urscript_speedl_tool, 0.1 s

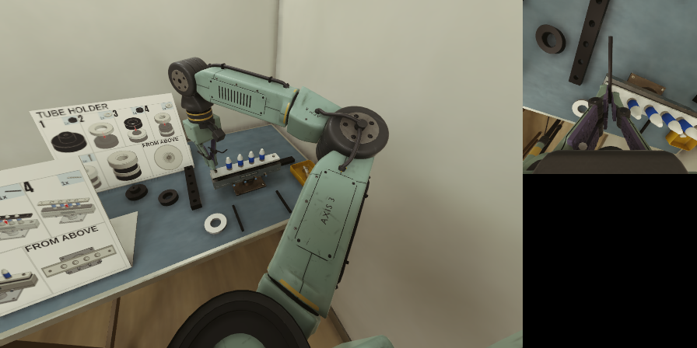R -159 352 437, 0 100 0, 69 0 72, 4. Base. Head -16 43. Camera 493, 0 68 73, 100 0 0

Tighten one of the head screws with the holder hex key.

speedl(in_tool([0.006, 0.002, 0.000, 0.00, 0.01, 0.74]), a=5)
rq_move(255)
set_base([0.000, 0.000, 0.00])
set_head([0.00, 0.00])
